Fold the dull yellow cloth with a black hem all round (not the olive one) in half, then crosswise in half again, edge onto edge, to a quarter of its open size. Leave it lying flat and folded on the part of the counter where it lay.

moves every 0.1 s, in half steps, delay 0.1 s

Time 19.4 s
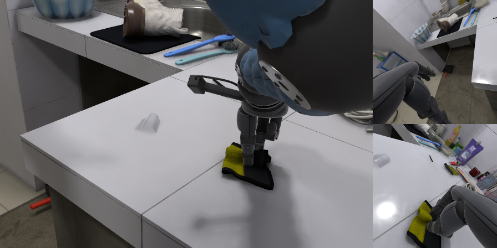C529 R532596403500600499532501595008t516528624i524552625m506553624r487540559e524517310 L406557405500600500506500400096t517513622i529394623m506393625r482393621e349542342

R501434496478500508500
R501428496460500514500m500496498r500501499
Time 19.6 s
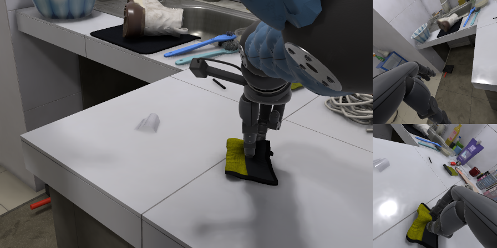C529 R532589402497600492532508594007t516528624i524551625m506553624r487541558e529511311 L406557405500600500506500400096t517513622i529394623m506393625r482393621e349542342

R501448498464500512500
R499478502t502516496r500502499
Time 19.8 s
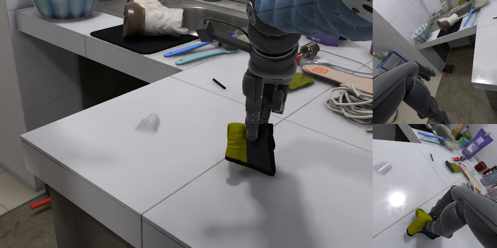C529 R531582401493597478531523592007t516528624i524551625m506552624r487542557e534504316 L406557405500600500506500400096t517513622i529394623m506393625r482393621e349542342

R500498500
hold
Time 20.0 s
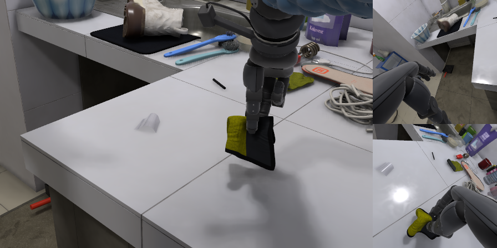C529 R531581401492597477531524592007t516528624i524551625m506552624r486543556e535504317 L406557405500600500506500400096t517513622i529394623m506393625r482393621e349542342

hold
hold
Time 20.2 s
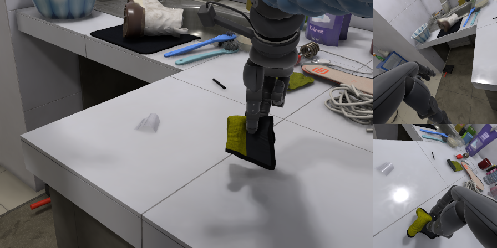C529 R531581401492597477531524592007t516528624i524551625m506552624r486543556e535504317 L406557405500600500506500400096t517513622i529394623m506393625r482393621e348542342

hold
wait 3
R500502500477500509500
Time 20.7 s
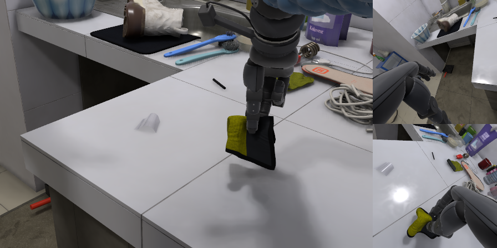C529 R531581401492597477531524592007t516528624i524551625m506552624r486543556e535504317 L406557405500600500507500400096t517513622i529394623m506393625r482393621e348542342

R501502498453500516500
R506502502448500516500e493514580
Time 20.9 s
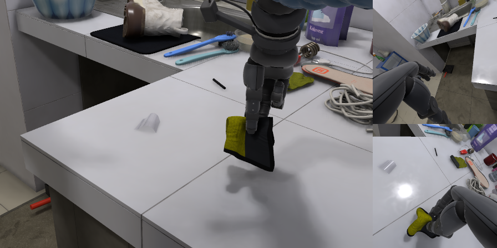C529 R531581400487591461529541586007t516528624i524551625m506552624r486543556e536502325 L406557405500600500507500400096t517513622i529394623m506393625r482393621e348542342

R503510503450500516500e471544575
R502530510456500515500e458552585 L502502501
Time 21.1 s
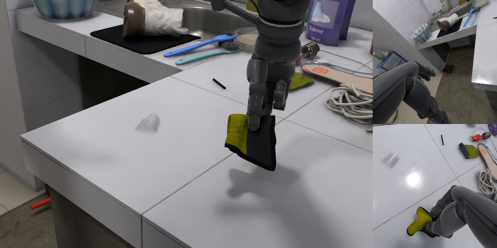C529 R531581399481581444526559577007t516527624i524551625m506552623r486543556e533507333 L407557405500600500506500400096t517513622i529394623m506393625r482393621e349542342

R506548521466500513500m500496499
R510550532478500508500
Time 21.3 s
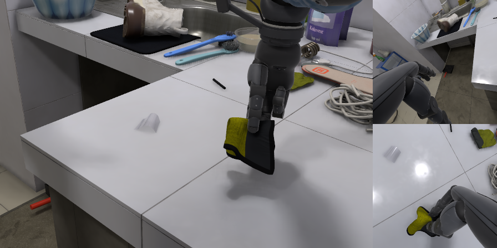C529 R531586401477571434523570568007t516527624i524550625m506552623r486543556e528512344 L406557405500600500506500400096t517513622i529394623m506393625r482393621e349542342

R513544537487500503500
R515536536t502517496i499492497
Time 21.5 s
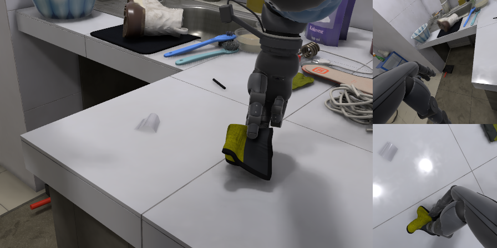C529 R532590404476567430521574564007t516527624i524550625m506551624r486543556e523514353 L406557405500600500507500400096t517513622i529394623m506393625r482393621e349542342

R513532534498500499500
R511528530
